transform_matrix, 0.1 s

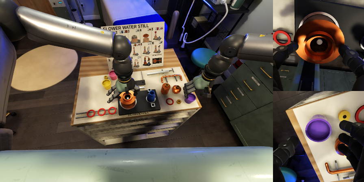R 460 -337 960, 0 0 -100, 7 100 0, 69, tips 0 -44 145, 23 43 146, 0 43 146, -23 43 147. L 445 45 973, 0 0 -100, 20 -98 0, 70, tips 0 45 145, 23 -100 131, 0 -43 146, -23 -100 131. Base. Head -1 57. Camera 125 -3 1518, 54 -1 -84, -1 -100 0
right matrix: -0.998 0.067 -0.004 0.460 0.067 0.998 0.004 -0.337 0.004 0.003 -1.000 0.960; gripper: 0.069; thumb: 0.000 -0.044 0.145; index: 0.023 0.043 0.146; middle: 0.000 0.043 0.146; ring: -0.023 0.043 0.147
left matrix: 0.981 0.196 0.001 0.445 0.196 -0.981 0.000 0.045 0.001 0.000 -1.000 0.973; gripper: 0.070; thumb: 0.000 0.045 0.145; index: 0.023 -0.100 0.131; middle: 0.000 -0.043 0.146; ring: -0.023 -0.100 0.131
base: 0.000 0.000 0.000
head: -0.015 0.999

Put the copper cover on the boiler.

right matrix: -0.998 0.067 -0.004 0.460 0.067 0.998 0.003 -0.337 0.004 0.003 -1.000 0.960; gripper: 0.070; thumb: 0.000 -0.045 0.145
left matrix: 0.981 0.196 0.001 0.446 0.196 -0.981 0.000 0.045 0.001 0.000 -1.000 0.980; index: 0.023 -0.102 0.129; middle: 0.000 -0.044 0.146; ring: -0.023 -0.103 0.130
head: -0.016 0.997
